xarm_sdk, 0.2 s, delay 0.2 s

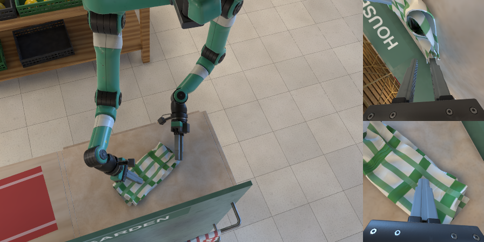R 405 -198 1157, 23 54 -81, 92 -39 1, 0. L 354 -27 1172, 92 -24 -30, -15 48 -87, 24. Base. Camera 810 -250 2488, -41 19 -89, 27 96 8
right.set_servo_cartesian([405.2, -197.8, 1157.4, 179.5, -35.8, 67.6])
right.set_gripper_position(0)
left.set_servo_cartesian([353.8, -26.7, 1172.4, -108.9, 23.8, -112.3])
left.set_gripper_position(254)
base.move(0.0, 0.0, 0.0)

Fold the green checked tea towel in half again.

right.set_servo_cartesian([404.2, -197.4, 1155.4, 179.7, -35.6, 67.4])
right.set_gripper_position(5)
left.set_servo_cartesian([352.3, -30.2, 1173.7, -108.9, 23.8, -112.8])
left.set_gripper_position(111)
base.move(0.0, 0.2, 0.0)
